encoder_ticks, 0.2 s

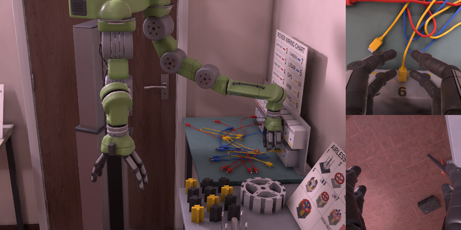R joints 63 4 74 39 105 165 38, 297 -618 265, 0 0 -100, 100 7 0, 126, tips 18 -74 147, 18 74 147, -18 74 147, -18 -74 147. L joints 0 27 33 29 33 -107 -29, 627 200 68, 0 2 -100, -45 89 2, 21, tips 19 19 147, 18 -18 147, -18 -19 147, -18 19 147. Torso joints 823. Base. Camera 847 -1629 918, -33 87 -37, 93 36 1
2765,2099,2895,2495,3240,3926,2477,126,18,-74,147,18,74,147,-18,74,147,-18,-74,147,2047,2353,2420,2377,2422,834,1714,21,19,19,147,18,-18,147,-18,-19,147,-18,19,147,823,0,0,2048

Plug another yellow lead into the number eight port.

2765,2098,2896,2495,3240,3926,2476,126,18,-74,147,18,74,147,-18,74,147,-18,-74,147,2038,2252,2538,2418,2466,747,1781,21,19,19,147,18,-19,147,-18,-19,147,-18,18,147,823,0,0,2048
